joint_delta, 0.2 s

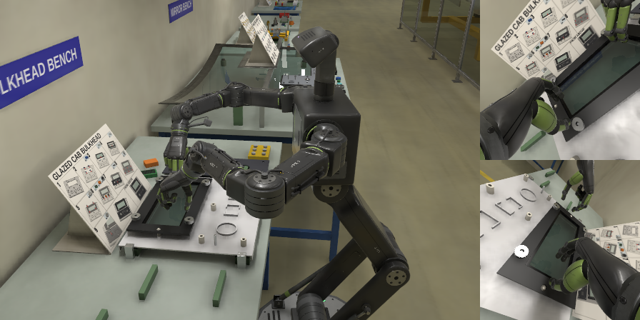R joints 84 38 -85 89 105 -59 -35, 504 -74 105, -1 0 -100, 16 99 0, 44, tips 15 17 124, 24 76 125, 7 77 125, -10 41 66, -21 39 59. L joints 91 56 -92 118 61 -64 52, 488 180 126, 0 0 -100, -96 28 0, 45, tips 14 -17 124, 24 -76 125, 6 -76 125, -10 -40 65, -21 -39 60. Torso joints 428. Base. Camera 291 1362 846, 0 -90 -43, -100 1 -1

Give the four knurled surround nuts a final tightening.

R500427514320564428331501t501499500m500500500r500500500l500500500 L516465483485468452608501t500500500i500499500m500500500r500500500l500500500 B500500500
